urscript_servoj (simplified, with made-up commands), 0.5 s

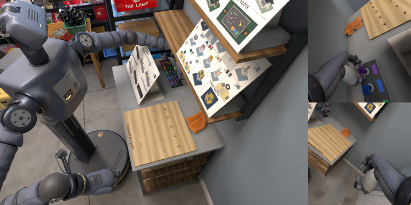R joints 36 77 -19 122 92 -74 -2, 442 -300 352, 0 1 -100, 76 65 0, 11, tips 17 28 107, 17 66 108, 6 43 74, -10 40 66, -21 39 60. L joints 44 61 -53 48 107 -61 -72, 517 560 70, -11 9 -99, -74 66 15, 24, tips 14 -28 124, 24 -66 125, 7 -67 125, -10 -43 56, -22 -41 51. Torso joints 790. Base. Camera 661 -401 1082, -19 55 -81, 95 31 -1
right: servoj([0.6310, 1.3427, -0.3287, 2.1333, 1.6061, -1.2876, -0.0308])
right: rq_move(225)
right: set_thumb([0.017, 0.028, 0.107])
right: set_index([0.017, 0.066, 0.108])
right: set_middle([0.006, 0.043, 0.074])
right: set_ring([-0.010, 0.040, 0.066])
right: set_little([-0.021, 0.039, 0.060])
left: servoj([0.7621, 1.0712, -0.9195, 0.8338, 1.8590, -1.0635, -1.2518])
left: rq_move(192)
left: set_thumb([0.014, -0.028, 0.124])
left: set_index([0.024, -0.066, 0.125])
left: set_middle([0.007, -0.067, 0.125])
left: set_ring([-0.010, -0.043, 0.056])
left: set_little([-0.022, -0.041, 0.051])
set_torso([0.790])
set_base([0.000, 0.000, 0.0000])

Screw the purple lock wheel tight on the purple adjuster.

right: servoj([0.6313, 1.3431, -0.3287, 2.1345, 1.6053, -1.2879, -0.0296])
right: rq_move(224)
right: set_middle([0.006, 0.043, 0.073])
right: set_little([-0.021, 0.039, 0.059])
left: servoj([0.6830, 1.2433, -1.0361, 1.2305, 1.4164, -0.6805, 0.0250])
left: rq_move(177)
left: set_thumb([0.014, -0.024, 0.124])
left: set_index([0.024, -0.068, 0.125])
left: set_middle([0.007, -0.069, 0.125])
left: set_ring([-0.010, -0.040, 0.062])
left: set_little([-0.021, -0.039, 0.056])
